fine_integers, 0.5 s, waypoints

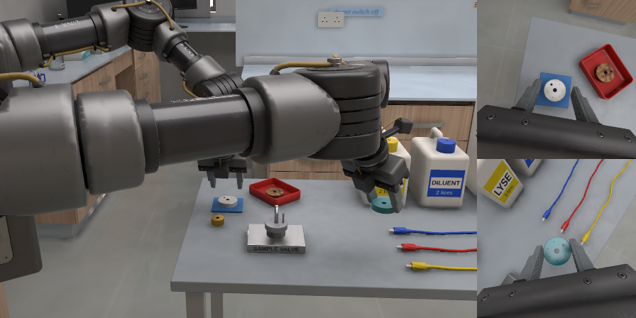R 757 -114 127, 51 11 -86, 20 -98 0, 46. L 602 242 65, 31 42 -85, 81 -59 0, 54. Camera 89 -722 537, 46 81 -35, 87 -49 0
75694,-11427,12724,-29570,-3036,-8240,4638,60198,24204,6450,-25054,-12682,-7054,5410

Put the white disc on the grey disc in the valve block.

75645,-11417,12784,-29516,-3192,-8231,3656,60310,24201,5418,-25064,-12646,-7042,6010
